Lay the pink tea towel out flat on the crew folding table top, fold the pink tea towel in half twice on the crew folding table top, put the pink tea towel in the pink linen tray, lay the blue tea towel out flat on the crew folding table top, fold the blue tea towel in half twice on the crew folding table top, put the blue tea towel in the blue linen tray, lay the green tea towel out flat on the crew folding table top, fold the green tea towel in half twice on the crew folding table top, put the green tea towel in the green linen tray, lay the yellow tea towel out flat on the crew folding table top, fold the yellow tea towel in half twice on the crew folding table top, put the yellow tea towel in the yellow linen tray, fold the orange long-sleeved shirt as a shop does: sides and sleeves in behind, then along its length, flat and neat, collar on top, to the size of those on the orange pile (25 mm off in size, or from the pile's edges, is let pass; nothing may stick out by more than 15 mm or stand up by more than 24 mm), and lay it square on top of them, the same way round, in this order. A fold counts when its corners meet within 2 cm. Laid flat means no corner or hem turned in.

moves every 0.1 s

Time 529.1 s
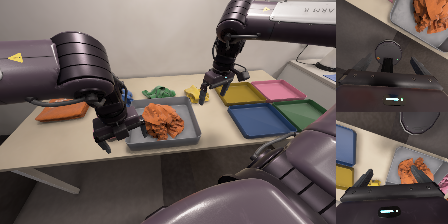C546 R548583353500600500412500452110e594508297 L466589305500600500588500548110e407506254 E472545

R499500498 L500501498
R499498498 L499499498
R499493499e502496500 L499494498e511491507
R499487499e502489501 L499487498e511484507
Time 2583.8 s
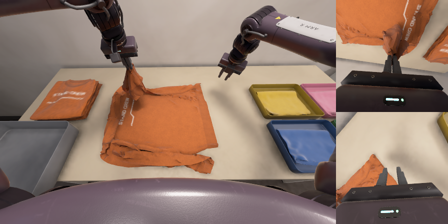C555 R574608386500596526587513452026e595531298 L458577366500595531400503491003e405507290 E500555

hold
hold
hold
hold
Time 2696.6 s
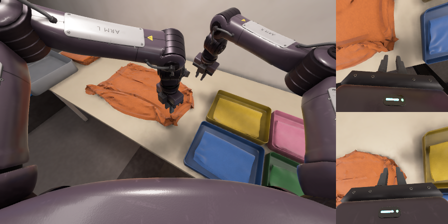C555 R544609389496596526580519443022e585540307 L502610333500600500563500423022e436516306 E500555

L500499499
L499499499
R500499498 L498499499
R502499497500501500500 L493498499500502500500
R506498495500502500500e503496498 L487497500500505500500
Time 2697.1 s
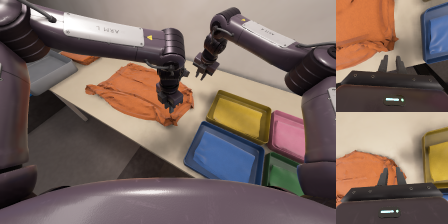C555 R544609388496596526580519442022e585540307 L501609333500600500562500422022e435516305 E500555

R513497491500504500500e508492496 L476496503501509500500
R518495488499505500500e512491493 L466494505501513501500
R522494486498506501500e513490492 L460493506501516501500
R524494485498506501500e514489491 L457492507502517500500
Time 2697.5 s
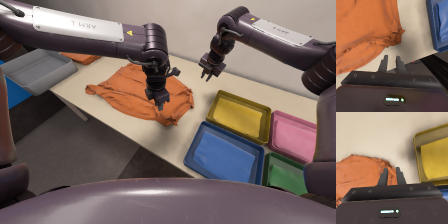C555 R552608384497597525575518436022e592536304 L488607336500600502547502412022e425513302 E500555

R524494485498506500500e513489490 L455492508502517500500
R523494485498507500500e512489490 L455492507501517501500
R523495485498507500500e511488490 L456492506501517501500
R523495485498506500505e510486489 L458492507502516501504
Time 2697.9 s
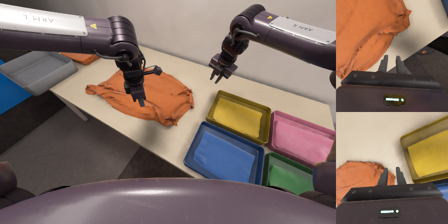C555 R563606378500597523568517429022e599531298 L469604339500600504522504403022e411510294 E500555

R524495484498506501500e510486487 L456494505502515501500
R526495482499507501500e513490485 L454496504501515501500
R526494480499507501500 L453498504501514501500
R526495478499507501500 L452499504501512501503
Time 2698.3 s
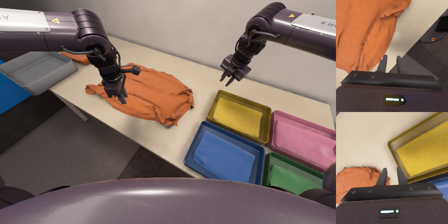C555 R574603371500598521560516422027e606526290 L449602342500600506500506400026e400510285 E500555

R526495479499507501500e515496483 L452499503501512501500
R526496480498507501506e513494483 L452499503501512501503e479509484
R526496480499507501500e513499483 L451499503502512502500e478516486
R526497480499507501500 L451499503501512502503
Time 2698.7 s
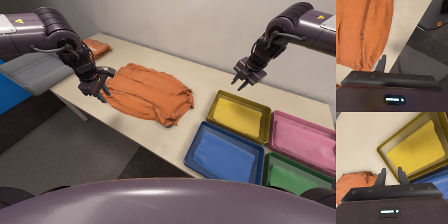C555 R586602363501598519551516416033e614525281 L428602344500600508482508402032e389514277 E500555

R525496480499507501500 L454499503501511501500
R523496482499506502500 L459498503501510501500
R517497486499504501500 L471498501501508501500
R510498492499503500506 L483498501501505501500
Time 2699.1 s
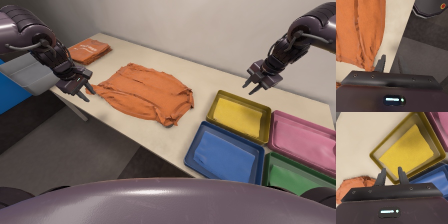C555 R595601356500598518543516411033e620527274 L410601345501600509467509406035e383518271 E500555

R505499496 L492499500
hold
R500499499
R499499499500500500505
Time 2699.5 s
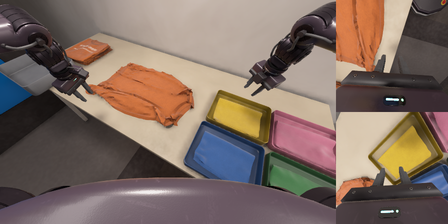C555 R597601355500599517542515411039e620528273 L408601346500600509466509407035e383518271 E500555

R499499499500500500497
hold
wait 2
R500499498
hold
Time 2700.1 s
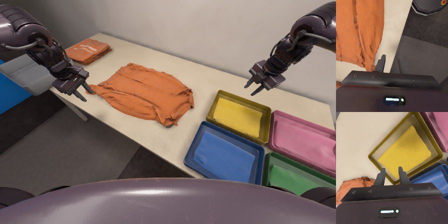C555 R596601355501599517542515410036e620528273 L408601346500600509466509406035e383518271 E500555

hold
R500499499
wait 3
B501504498
B503510494
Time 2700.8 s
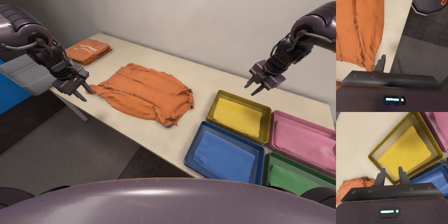C555 R596601355500599517542515411036e620527273 L408601346500600509466509406035e383518271 E500555

L499500500 B505518489
B506525486
B508532483
B511538479
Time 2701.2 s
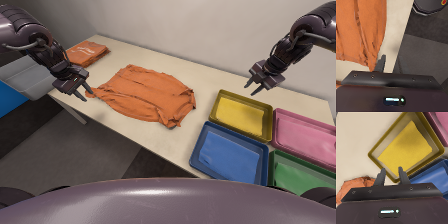C555 R596601355500599517542515411036e618527273 L408601346500600509466508406035e381518272 E500555

B513545475
B514550472
B516554470
R498500502500500500500 B517558468
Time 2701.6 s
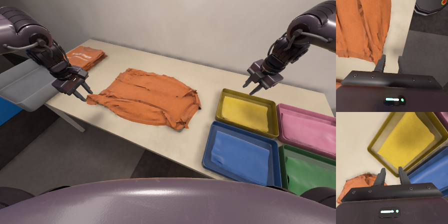C555 R594600356500599517542515411036e614527276 L406601347500600509466509406035e378519276 E500555

B517561465
B519563463
B519565462
B519566463
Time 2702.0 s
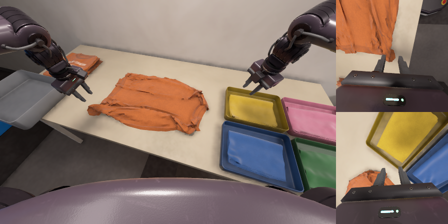C555 R593601355500599517542516411036e616527274 L406601346500600509466508406035e379519271 E500555

B519566463
B519565463
R501503500 B519564464
B518562465
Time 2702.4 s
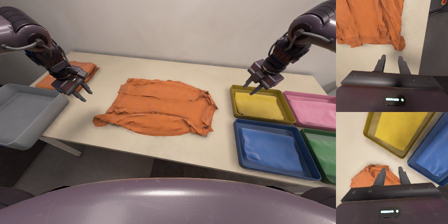C555 R594600356500598517542516411036e615528275 L407601347500600509466509407035e379519275 E500555

B517560468
B517556468
B515553472
B513546474
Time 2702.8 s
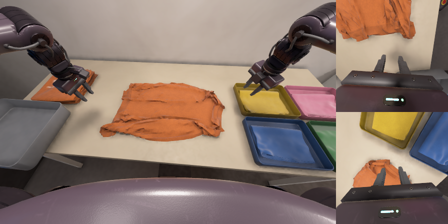C555 R594602356499599517542516410036e615528275 L406601347499600509465508407035e379519272 E500555

B511540477
B509534481
B507527484
B505519488
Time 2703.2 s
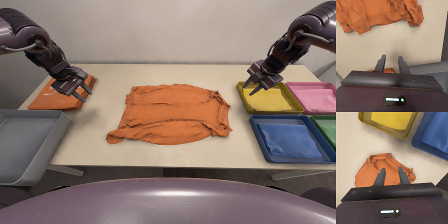C555 R594601355501598517542516411036e618528274 L406602346501600509466509406035e380520271 E500555

B503511492
B502505497
hold
hold
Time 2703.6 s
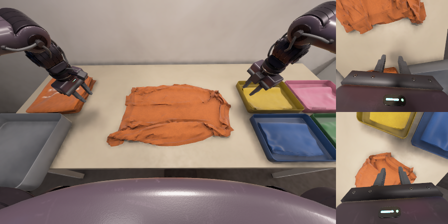C555 R594601355500599517542516411036e616528274 L406602346500600509466508406035e379520271 E500555

hold
hold
hold
R497502499499501500500 L500503496500499500500
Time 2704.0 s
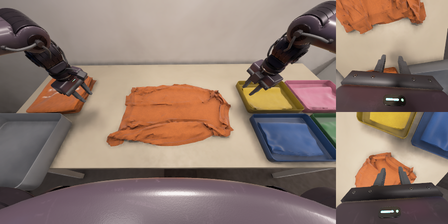C555 R593601355500599517542516411036e616528275 L405602346500600509466509406035e379520271 E500555

R495506498498503500500 L503506491499498500500
R491512498496506500500 L508511483498496500500
R488517498495509501500 L512516475497494499500
R486520497494510501500 L514520471497493499500
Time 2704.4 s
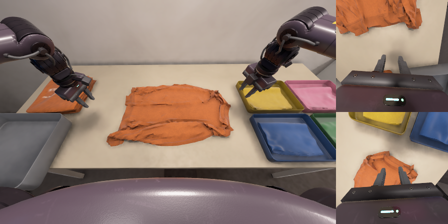C555 R590606355501599512534511407036e614528279 L409606339500600506471506404035e377522269 E500555

R486521496493511501500 L515521469496493500500
R485521494493511501500 L516522469496492500500
R485519492494510501500 L517522470497492499500e501501503
R483515485497509500500 L519521471498493499500e501503504
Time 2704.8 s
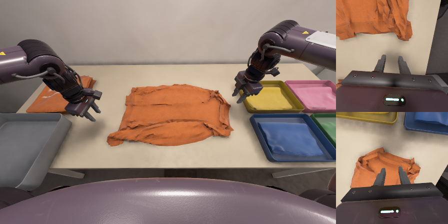C555 R584615353500600501518501402036e610531285 L417615326500600501483501402035e375526267 E500555

R482512479499508500500 L521521471499493500500e500509506
R482510476500507500500 L522520471500493500500e501508508
R482510475500507500500e508500490 L522519472500493499500e504502511
R483509477500506500500e506496491 L521519474500494499500e505501513
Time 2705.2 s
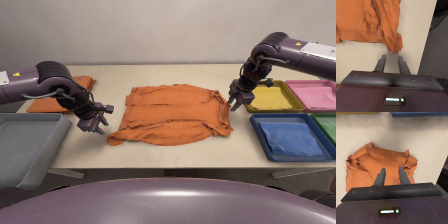C555 R577620343501600501507501400036e612532283 L427624315500600500493500400035e373531267 E500555

R484509479500506500500e506499492 L519518476500494500500e506505515
R488507485500504500500 L513513483500496500500e506504514
R493505491499502500500 L507507491500498499500e506499512
L502503496
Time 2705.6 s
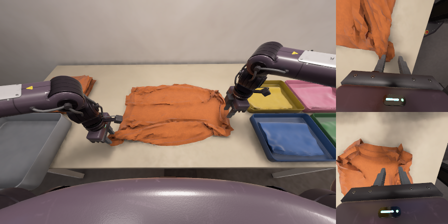C555 R572622337501600500500500400036e613531282 L434629307500600500500500400035e374534270 E500555

R498501498
hold
hold
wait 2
R498501500 L498502500
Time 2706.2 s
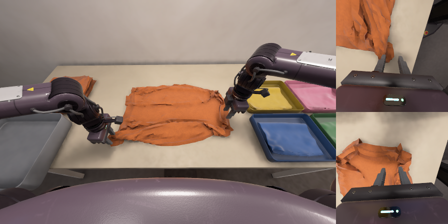C555 R572623337501600500500500400036e613532282 L434629307500600500500500400035e373535270 E500555

L496503500
hold
hold
hold
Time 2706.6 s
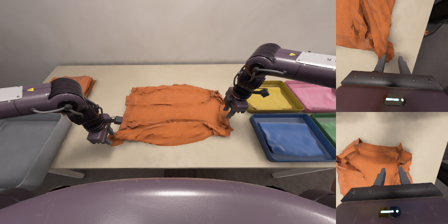C555 R572623337501600500500500400036e613532282 L433630307500600500500500400035e373535269 E500555

R499501499 L499503500
L498506500500500500503
L497513499
L496518499500500500495e504508512
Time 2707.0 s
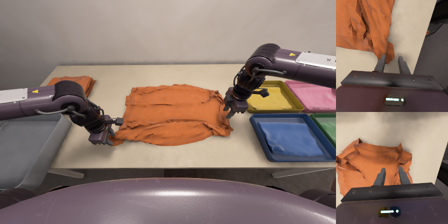C555 R572623337501600500500500400036e612532282 L433634307500600500500500400035e373536270 E500555

L495521500e503513511
L495523500500500500493e504513511
L496523499
L498520499
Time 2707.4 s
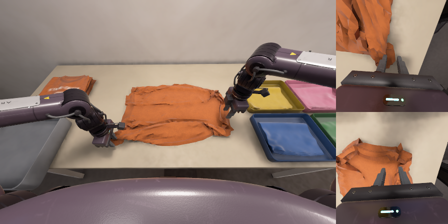C555 R572623337501600500500500400036e613532282 L432642307500600500500500400028e373542271 E500555

L498517499e504508510
L498514499e503509508
L498511499
L499509500
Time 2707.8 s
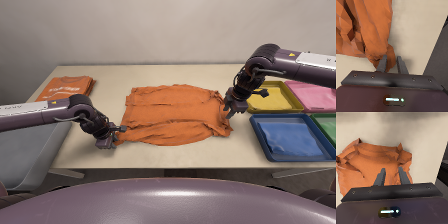C555 R572624337501600500500500400036e612532282 L431648308500600500500500400028e373546273 E500555

L499508499
L499508499
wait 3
L499509499
hold
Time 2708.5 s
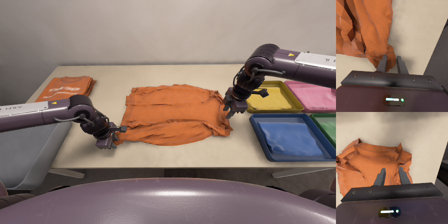C555 R572624337500600500500500400036e612532283 L431648308499600502500502400027e373546273 E500555

L499510499
L499511499
hold
L499511499498500499500
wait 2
L498511498498500499496
hold
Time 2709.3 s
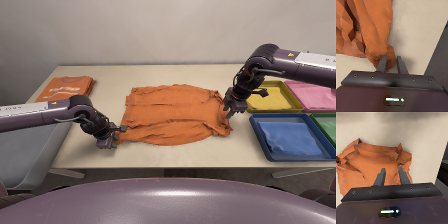C555 R572624337500600500500500400036e612532283 L431648308499600503500503400027e373546273 E500555

hold
hold
hold
hold
L499511497497500500496
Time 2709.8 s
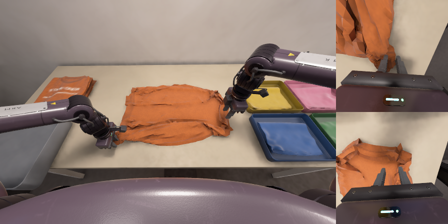C555 R572624337500600500500500400036e612532283 L431648309500600503500503400023e373546272 E500555

L499511498
L498511497497500499496
hold
L498511496497501499496
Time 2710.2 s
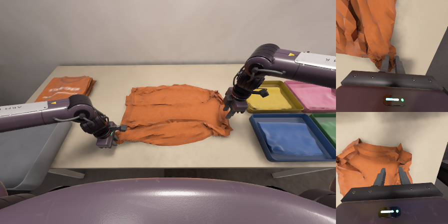C555 R572624337500600500500500400036e612532283 L431648309500600503500503400015e373546273 E500555

L498511497
L498511496497500500497
hold
L498511496497500500497
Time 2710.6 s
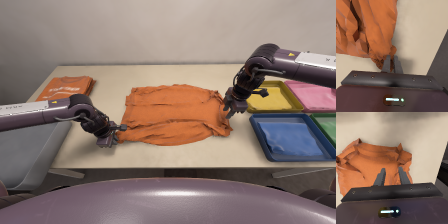C555 R572624337500600500500500400036e612532283 L431648310500600503500503400008e373546273 E500555

hold
L498511495
L498512496
L498512497
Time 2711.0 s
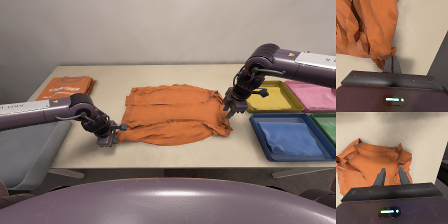C555 R572623337500600500500500400036e612532283 L431648311500600503500503400003e373546274 E500555

hold
L498512497
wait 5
L497508497
L495502496
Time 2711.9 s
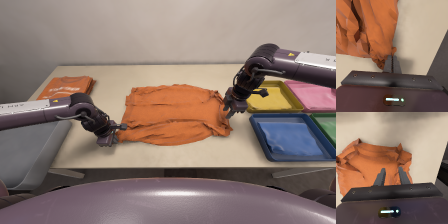C555 R572624337501600500500500400036e612532283 L431647310500600502500502400003e374546274 E500555

L493491496
L491479497
L491471499
L491470500
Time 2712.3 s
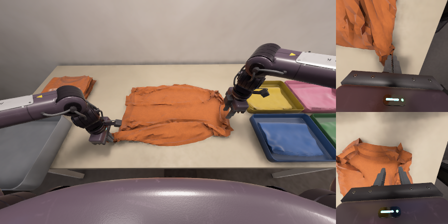C555 R572623337501600500500500400036e613532282 L428637310500600501500501400003e372544268 E500555

L488472505
L486475511
L486477515
L486478517e505486509
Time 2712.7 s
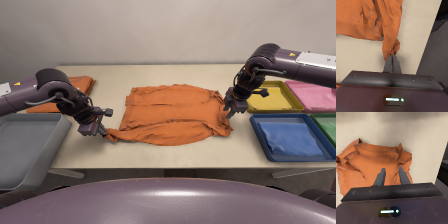C555 R572623337501600500500500400036e613532282 L423626315500600501500501400003e370542264 E500555

L486478518e506482510
L488476518e507480511
L492475518501500500500e508480512
L497476518502500500500e510477513
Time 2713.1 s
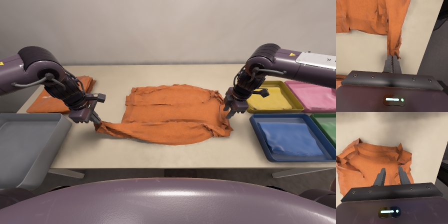C555 R572623337501600500500500400036e613532282 L419615323500600502500502400003e371536265 E500555

L501476519504500500500e512476513
L504476520505500500500e512478514
L506475521505500500500e513478515
L507476521505500500500e515475515
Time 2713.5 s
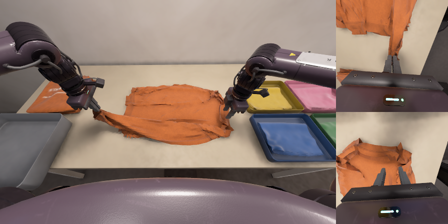C555 R572623337501600500500500400036e613532282 L422603332500600508500508400003e375528268 E500555

L507476521505500500500e516476514
L507475520505500500500e516478513
L506477518504500500500e517476511
L506480516504500500500e517477510
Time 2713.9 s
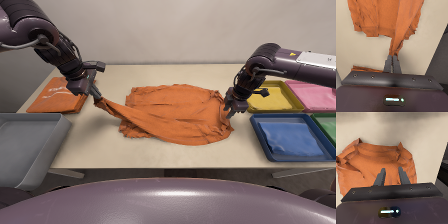C555 R572623337501600500500500400036e613532282 L425592341500599515500515401003e379520271 E500555

L504485512504500500500e513483509
L502491507e510489508
L499496503e508492507
hold
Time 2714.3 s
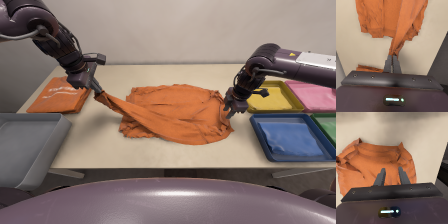C555 R572623337501600500500500400036e612532282 L427589344500598517500517402003e381517272 E500555

hold
L499501499
hold
hold
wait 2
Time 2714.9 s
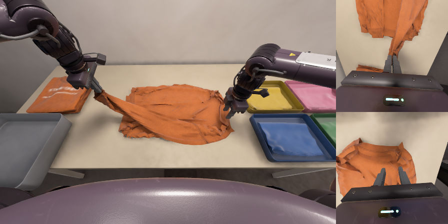C555 R572623337501600500500500400036e612532282 L427589344500598517500517402003e381517272 E500555

R498498500501500500500 L500500498
R498495502 L504498497
R499489504502500500500 L510494495
R500484507503500500500 L515491493e514483505
